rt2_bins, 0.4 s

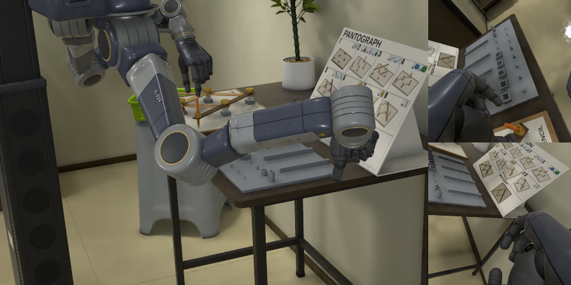R 360 -522 133, 6 30 -95, 70 67 26, 16, tips 18 25 107, 17 69 107, 6 43 74, -10 40 66, -22 39 60. L 391 203 128, -3 -5 -100, -5 100 -5, 27, tips 15 -18 124, 15 -76 126, 7 -44 74, -10 -40 66, -21 -39 59. Base. Camera -366 -1539 629, 40 86 -33, 90 -44 -6

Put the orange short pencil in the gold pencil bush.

0 128 128 128 128 128 128 212 128 128 128 128 128 128 128 128 128 128 128 128 128 128 128 71 138 153 128 128 128 151 128 128 128 128 128 128 128 128 128 128 128 128 128 128 128 128 128 128
